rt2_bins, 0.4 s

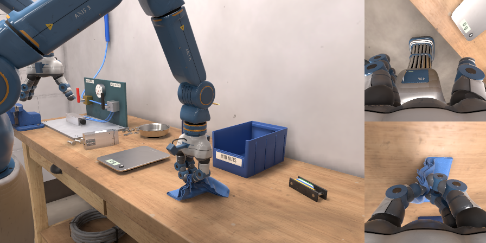R 262 -540 67, 3 3 -100, 73 68 4, 0, tips 0 -10 112, 16 10 115, -16 10 114. L 440 -81 256, 0 0 -100, 0 -100 0, 115, tips 0 72 116, 15 -71 117, -15 -71 117. Camera -481 -541 385, 97 4 -23, 4 -100 0

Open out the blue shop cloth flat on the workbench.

0 122 127 100 128 128 128 255 128 128 128 128 128 128 128 128 128 128 128 128 128 128 128 0 128 128 128 128 128 128 128 128 128
